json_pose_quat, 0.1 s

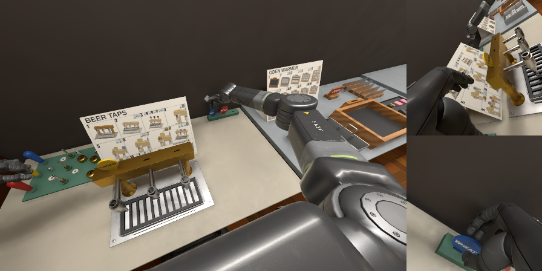R 680 -321 76, 6 0 -100, 100 0 6, 26, tips 15 26 124, 24 67 125, 6 67 125, -10 40 66, -21 39 59. L 346 399 273, 12 -32 -94, -32 88 -34, 96, tips 15 12 123, 21 -106 124, 4 -106 125, -13 -107 122, -28 -104 102. Base. Head -20 49. Camera 76 -26 625, 60 -23 -77, -34 -94 1
{"right": {"position": [0.680, -0.321, 0.076], "rotation": [0.021, 0.708, 0.706, 0.020], "gripper": 0.026, "thumb": [0.015, 0.026, 0.124], "index": [0.024, 0.067, 0.125], "middle": [0.006, 0.067, 0.125], "ring": [-0.010, 0.040, 0.066], "little": [-0.021, 0.039, 0.059]}, "left": {"position": [0.346, 0.399, 0.273], "rotation": [0.030, -0.171, 0.970, -0.172], "gripper": 0.096, "thumb": [0.015, 0.012, 0.123], "index": [0.021, -0.106, 0.124], "middle": [0.004, -0.106, 0.125], "ring": [-0.013, -0.107, 0.122], "little": [-0.028, -0.104, 0.102]}, "base": [0.000, 0.000, 0.000], "head": [-0.350, 0.852]}

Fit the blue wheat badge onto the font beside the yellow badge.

{"right": {"position": [0.680, -0.321, 0.070], "rotation": [0.024, 0.705, 0.709, 0.021]}, "head": [-0.350, 0.850]}
